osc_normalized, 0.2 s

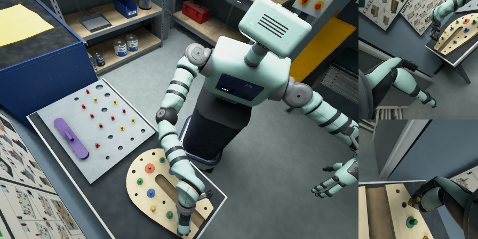R 711 -36 86, -1 0 -100, 98 21 -1, 3, tips 12 29 104, 19 45 105, 3 46 105. L 459 307 322, 0 0 -100, -91 42 0, 81, tips 13 10 103, 18 -89 104, 3 -90 105. Base. Camera 743 -134 794, -54 -8 -84, -34 93 13

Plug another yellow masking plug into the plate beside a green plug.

[0.014, 0.011, -0.082, 0.000, 0.000, 0.000, 1.00, 0.000, 0.000, 0.000, 0.000, 0.000, 0.000, 0.000, 0.000, 0.000, 0.000, 0.000, 0.000, 0.000, 0.000, 0.000, -1.00, 0.000, 0.000, 0.000, 0.000, 0.000, 0.000, 0.000, 0.000, 0.000, 0.000, 0.000, 0.000]
